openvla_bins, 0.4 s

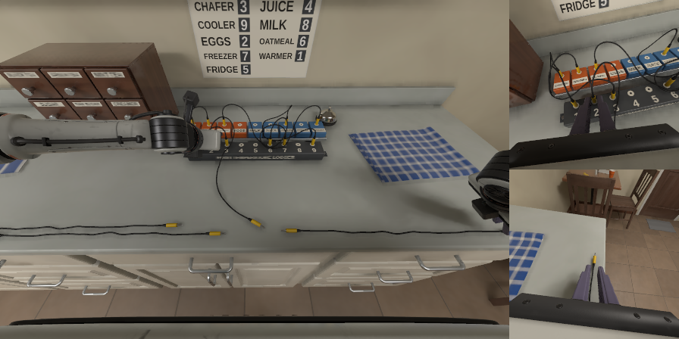R 578 126 415, 70 46 54, -1 77 -64, 17. L -141 -87 585, 5 -9 99, 100 6 -5, 16. Base. Head 0 50. Camera 448, 0 -64 -77

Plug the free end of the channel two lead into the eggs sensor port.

128 128 128 128 128 128 33 127 131 94 128 128 128 47 128 128 128 128 128
